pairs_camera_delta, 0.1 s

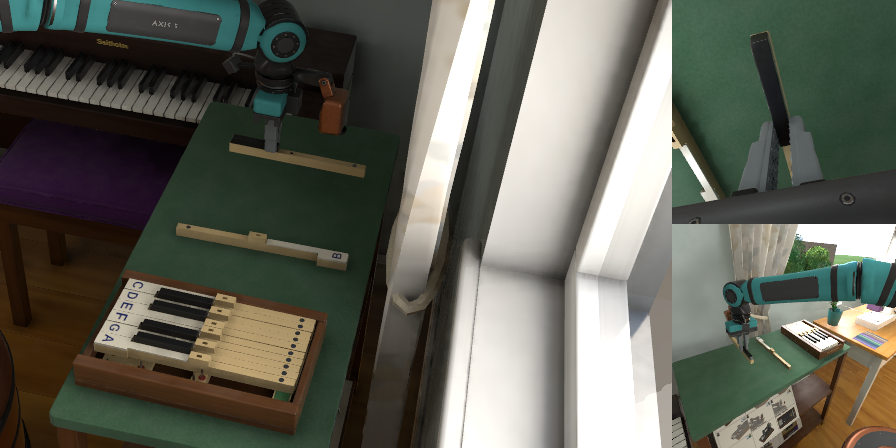R -113 -146 1739, -9 75 65, 21 -63 75, 11. Camera 1137, 9 -76 -65

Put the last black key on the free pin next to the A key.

position x=-13 y=+39 z=-48 rotation rx=-0.4 ry=+0.0 rz=-0.1 grip=-11
